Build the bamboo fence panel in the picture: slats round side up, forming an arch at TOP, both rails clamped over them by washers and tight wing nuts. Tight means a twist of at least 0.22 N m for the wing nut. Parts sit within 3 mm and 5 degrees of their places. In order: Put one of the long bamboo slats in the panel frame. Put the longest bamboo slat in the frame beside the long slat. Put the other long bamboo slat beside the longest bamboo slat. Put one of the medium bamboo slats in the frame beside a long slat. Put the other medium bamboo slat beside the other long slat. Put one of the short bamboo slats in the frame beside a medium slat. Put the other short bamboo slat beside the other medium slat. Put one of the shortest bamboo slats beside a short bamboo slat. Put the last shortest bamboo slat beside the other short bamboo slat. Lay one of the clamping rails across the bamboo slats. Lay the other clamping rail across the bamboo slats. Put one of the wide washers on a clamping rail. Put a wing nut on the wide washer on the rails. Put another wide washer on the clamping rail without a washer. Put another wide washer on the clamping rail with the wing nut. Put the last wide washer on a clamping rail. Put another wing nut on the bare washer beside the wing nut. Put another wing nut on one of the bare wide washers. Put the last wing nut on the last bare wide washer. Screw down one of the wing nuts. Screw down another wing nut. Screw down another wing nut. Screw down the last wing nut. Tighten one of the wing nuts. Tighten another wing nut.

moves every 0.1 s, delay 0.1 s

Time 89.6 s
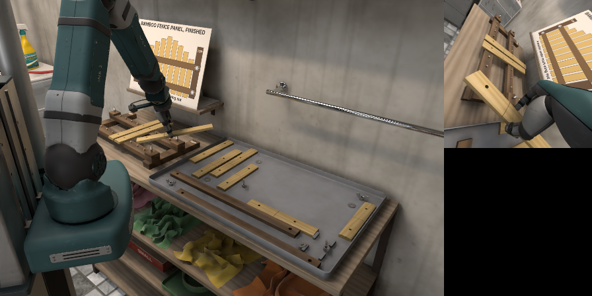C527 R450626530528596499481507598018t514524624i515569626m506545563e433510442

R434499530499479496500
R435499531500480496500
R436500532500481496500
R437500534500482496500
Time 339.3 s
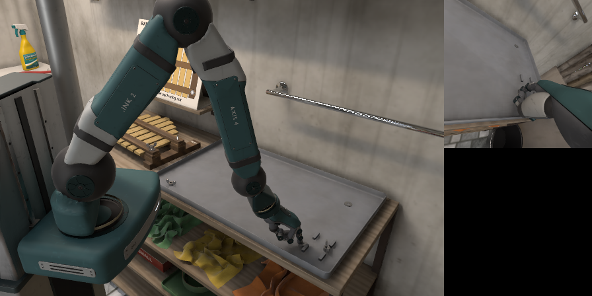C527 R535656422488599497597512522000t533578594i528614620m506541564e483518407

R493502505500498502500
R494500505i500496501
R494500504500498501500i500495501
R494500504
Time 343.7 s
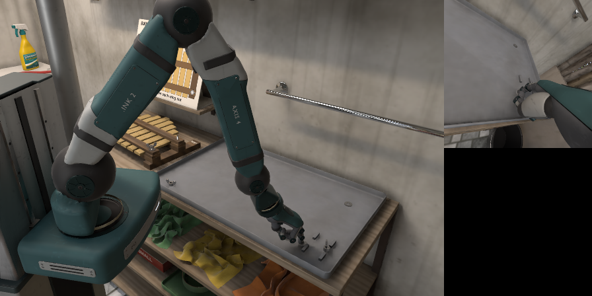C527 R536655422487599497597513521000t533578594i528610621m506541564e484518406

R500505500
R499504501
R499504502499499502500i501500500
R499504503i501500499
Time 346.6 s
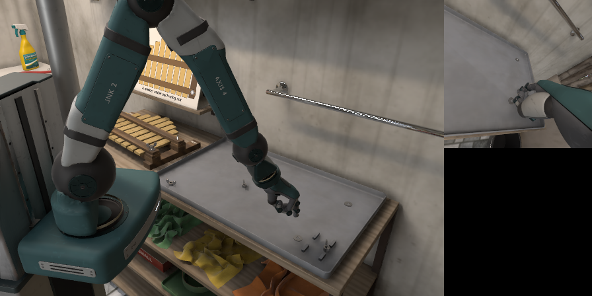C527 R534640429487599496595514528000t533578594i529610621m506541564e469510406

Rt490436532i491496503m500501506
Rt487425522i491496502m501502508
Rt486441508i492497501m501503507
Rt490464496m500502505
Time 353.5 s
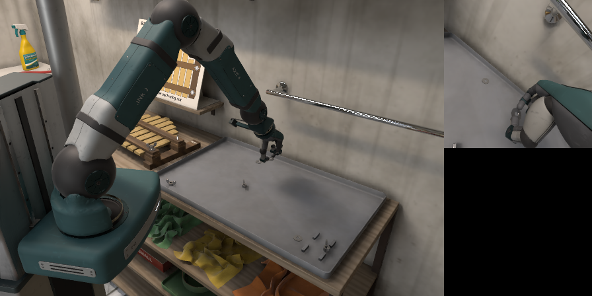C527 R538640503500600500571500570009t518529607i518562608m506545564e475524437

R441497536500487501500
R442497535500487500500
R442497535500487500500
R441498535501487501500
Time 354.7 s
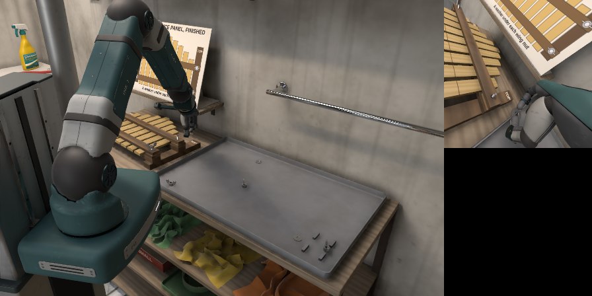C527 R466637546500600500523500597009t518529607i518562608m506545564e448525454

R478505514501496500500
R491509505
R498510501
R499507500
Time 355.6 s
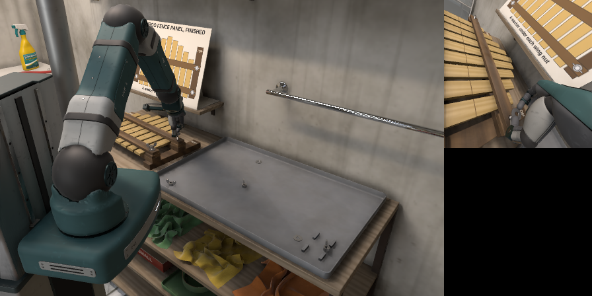C527 R456641553500600500517500599009t518529607i518562608m506545564e444530459

hold
R500502500
R500502500
R500502500
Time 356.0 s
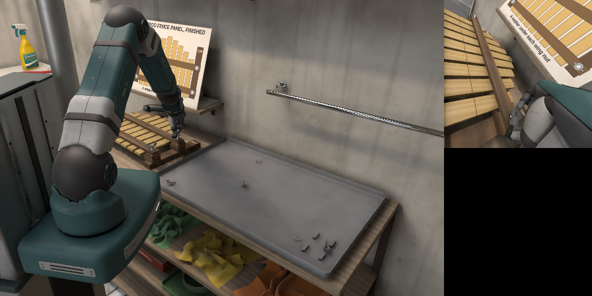C527 R456642553500600500517500599009t518529607i518562608m506545564e445530459

R500502500
R500502500
R500502500
R500503500
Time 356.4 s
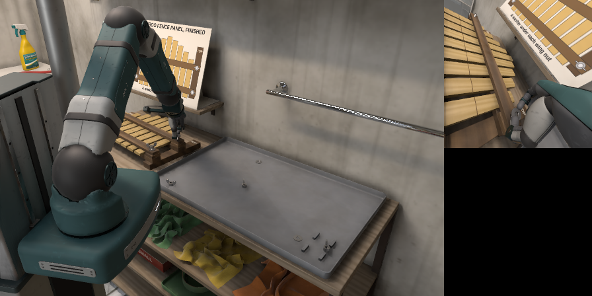C527 R456643553500600500517500599009t518529607i518562608m506545564e445531459

R500504500
R500504499t499503498
R500504499
R500505499t499502498i501496498
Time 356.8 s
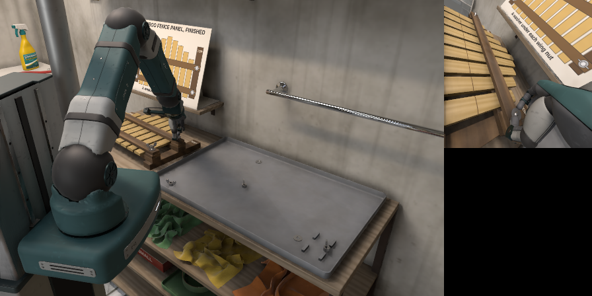C527 R456644553500600500517500599009t518529607i518562608m506545564e445532460

Rt500501499i500499499
Rt501499500i500501500
R500500500t500496500i499503500
Rt499494500i499505500
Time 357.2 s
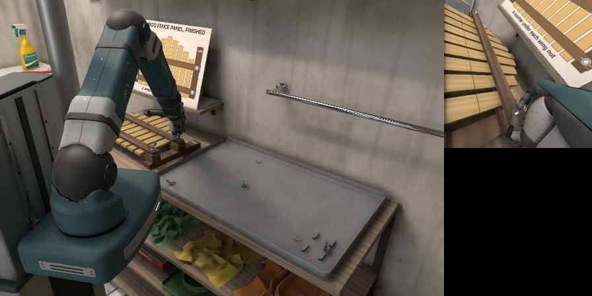C527 R456646553500600500517500599009t517530607i518563608m506545564e445532461

Rt499493501i499509500m500499504
Rt499496500i499507500m500500506
Rm500500506
Rt500500499m500500506
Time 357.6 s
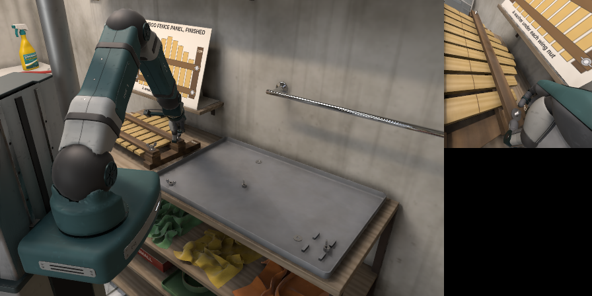C527 R456646553500600500517500599019t517523607i517569608m506544566e445532461

hold
hold
R500499500m500500501
R500498500m500500501
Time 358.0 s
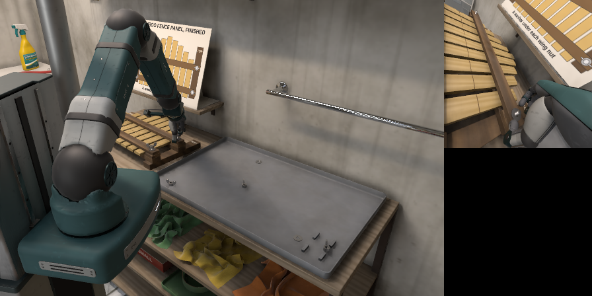C527 R456646553500600500517500599021t517522607i517572608m506544573e445532461

R500496500
R500494499
R499488497
R499483494
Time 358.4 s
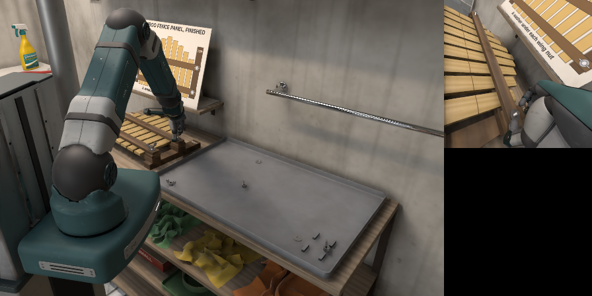C527 R456644553500600500517500599021t517522606i517572608m506544574e445531460

R498478491
R499477489
R499482491
R499488493
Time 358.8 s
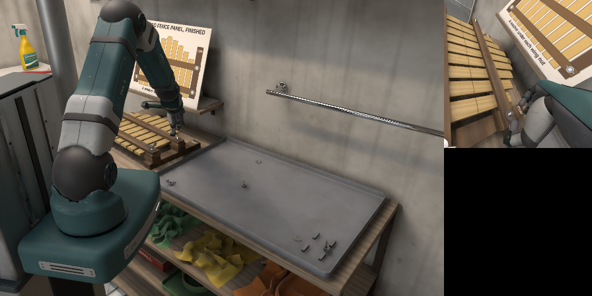C527 R456636550500600501517499599021t517522606i517572608m506544574e444526455

R499494497
hold
hold
hold
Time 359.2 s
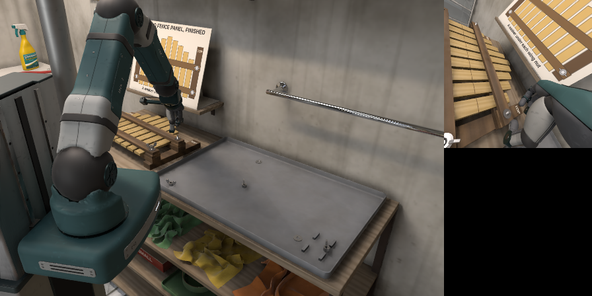C527 R456633548500600500517500599021t517522606i517572608m506544574e443523452

R516501481500503500500
R531504463500507500500
R534508460500508500500
R526512469499506500500
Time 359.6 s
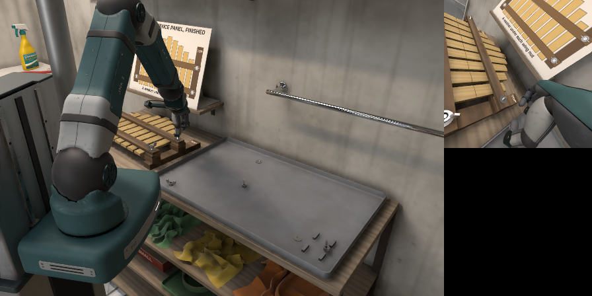C527 R463634539500600501523499597021t517522606i517572608m506544574e446521449

R515510483499503500500
hold
hold
R501500500500500500500
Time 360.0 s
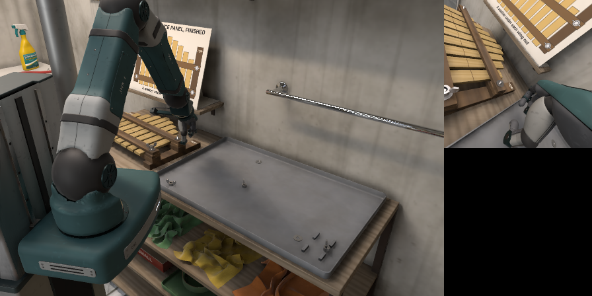C527 R468637533500600500527500596021t517522606i517572608m506544574e448519447

B500500499
B500500492
B500500479
R501500499 B500500463
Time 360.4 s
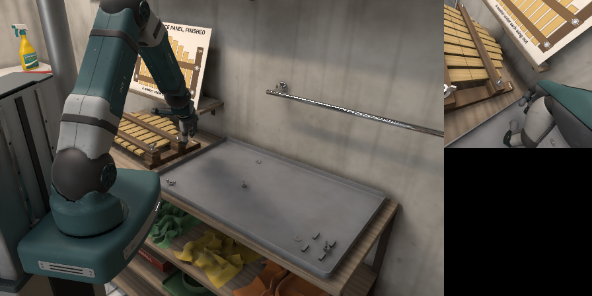C527 R470637532500600500528500596021t517522606i517572608m506544574e449520446

B500500450
B500500439
B500500430
R501499499 B500500425
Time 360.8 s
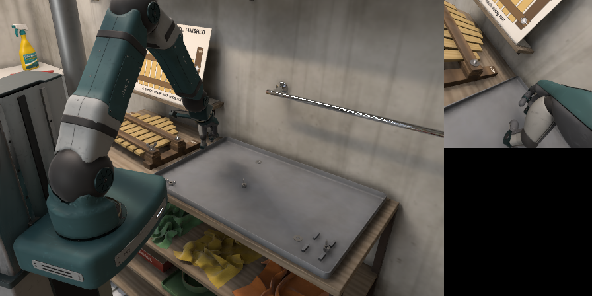C527 R490637523500600500542500591021t517522606i517572608m506544574e455520442

B500500424
B500500426
B500500431
B500500440
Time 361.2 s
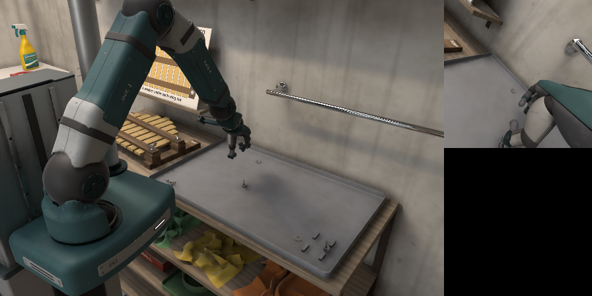C527 R515637504500600500561500579021t517522606i517572608m506544574e463519433

R500500500 B500500452
R499500500 B500500466
R499500501 B500500481
B504500494
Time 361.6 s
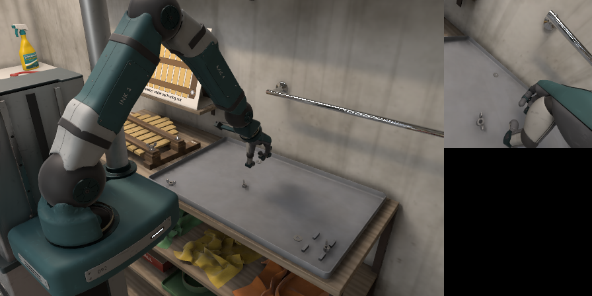C527 R528637491500600500570500571021t517522606i517572608m506544574e468519427

R500500501 B516500500
B533500501
B547500500
R501500498 B553500500
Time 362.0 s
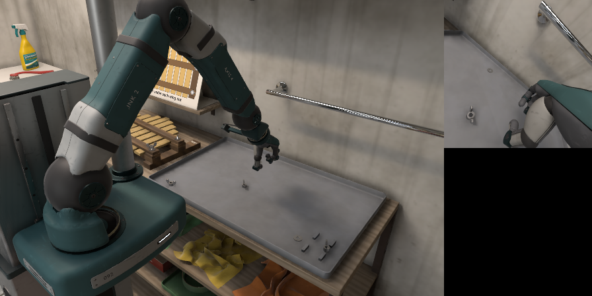C527 R533637488500600500571500571021t517522606i517572608m506544574e473520422

R499500500 B552500500
B544500500
B530500500
B513500500
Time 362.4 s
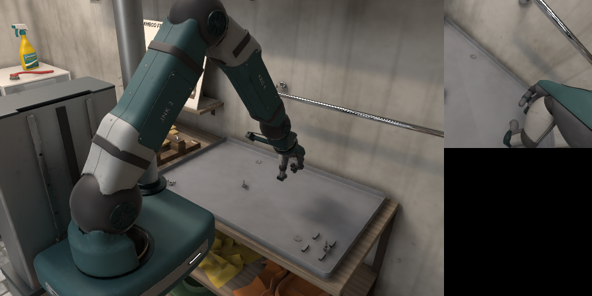C527 R551637473500600500571500571021t517522606i517572608m506544574e489520409

hold
hold
hold
hold
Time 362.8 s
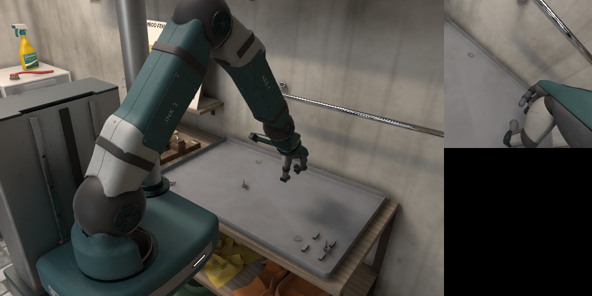C527 R551637473500600500571500571021t517522606i517572608m506544574e492520407

hold
R499500498
R500501485500502500500
R499502470500505500500
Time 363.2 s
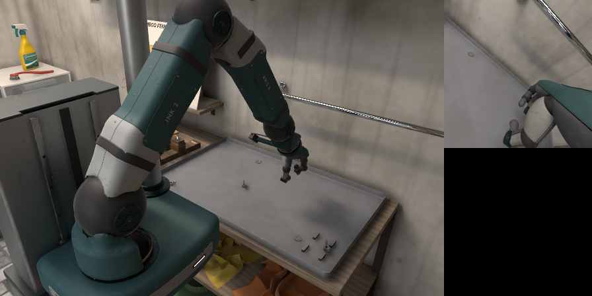C527 R551637472500600500571500571021t517522606i517572608m506544574e492519407

R499504455500507500500
R498507445500509500500
R498514441500510500500
R499520443500510500500
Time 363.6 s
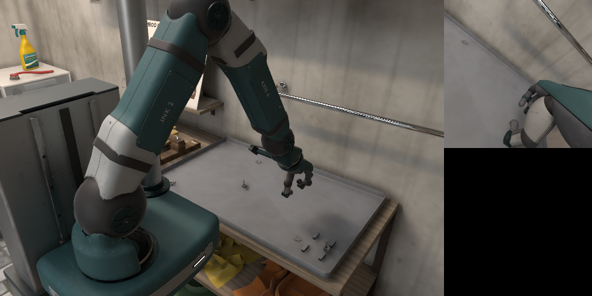C527 R551640453500600501578500562021t517522606i517572608m506544574e491516400

R500525452499508500500
R500528464499506500500
R500526478499504500500
R501521489
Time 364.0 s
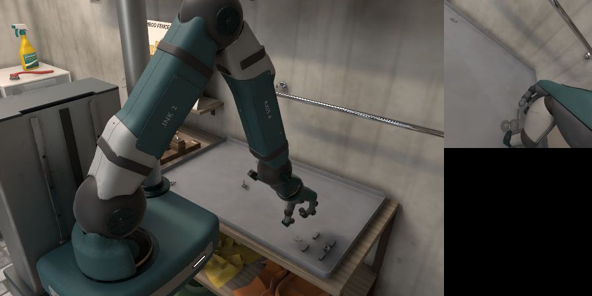C527 R550650436500600500584500554021t517522606i517572608m506544574e496517397

R501513495500501500500
hold
hold
hold
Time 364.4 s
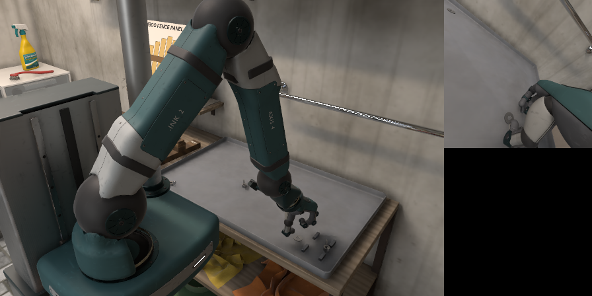C527 R550655434500600500585500553021t517522606i517572608m506544574e500520398

R501506499
R501513499
R500516499
R500514500
